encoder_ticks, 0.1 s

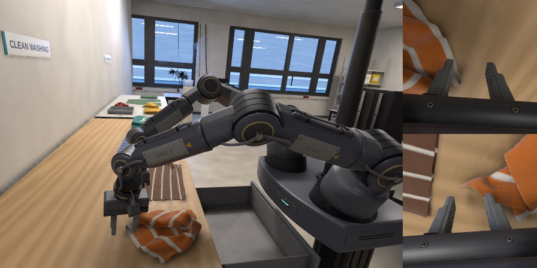R joints -1 71 6 56 -31 58 4, 631 -142 856, 0 0 -100, -29 96 0, 40. L joints -7 76 9 48 -26 54 -58, 662 37 872, 10 -14 -98, 98 17 8, 44. Torso joints 592. Base. Camera 591 600 1318, -22 -94 -28, -98 21 7
2042,2859,2120,2685,1694,2707,2092,40,1967,2914,2146,2597,1752,2668,1391,44,592,0,0,2048

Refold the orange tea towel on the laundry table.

2039,2879,2108,2639,1710,2725,2141,40,1967,2913,2146,2597,1752,2668,1391,44,592,0,0,2048
